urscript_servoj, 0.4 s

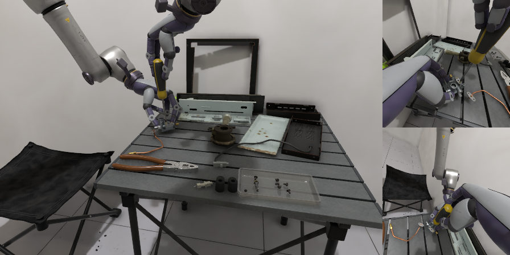R joints -1 72 83 -131 -30 55, 569 25 181, -4 10 -99, 14 99 10, 14, tips 15 36 136, 24 69 138, 6 63 137, -11 28 71. L joints 17 95 62 -112 -35 83, 602 62 23, -30 -55 -78, -88 48 0, 30, tips 17 -29 136, 24 -73 137, 5 -78 137, -11 -28 70. Camera 145 -487 320, 66 63 -40, 69 -72 -1
servoj([-0.0167, 1.2588, 1.4553, -2.2814, -0.5267, 0.9545]) # right
rq_move(221) # right
set_thumb([0.015, 0.036, 0.136]) # right
set_index([0.024, 0.069, 0.138]) # right
set_middle([0.006, 0.063, 0.137]) # right
set_ring([-0.011, 0.028, 0.071]) # right
servoj([0.2964, 1.6513, 1.0750, -1.9487, -0.6052, 1.4503]) # left
rq_move(182) # left
set_thumb([0.017, -0.029, 0.136]) # left
set_index([0.024, -0.073, 0.137]) # left
set_middle([0.005, -0.078, 0.137]) # left
set_ring([-0.011, -0.028, 0.070]) # left

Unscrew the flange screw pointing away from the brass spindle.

servoj([-0.0057, 1.2903, 1.3839, -2.3794, -0.5828, 1.0125]) # right
rq_move(254) # right
set_thumb([0.016, 0.058, 0.128]) # right
set_index([0.023, 0.049, 0.131]) # right
set_middle([0.005, 0.060, 0.136]) # right
set_ring([-0.011, 0.027, 0.071]) # right
servoj([0.2985, 1.6634, 1.0645, -1.9506, -0.6052, 1.4473]) # left
rq_move(218) # left
set_thumb([0.012, -0.049, 0.130]) # left
set_index([0.025, -0.069, 0.136]) # left
set_middle([0.004, -0.061, 0.131]) # left
set_ring([-0.011, -0.028, 0.071]) # left
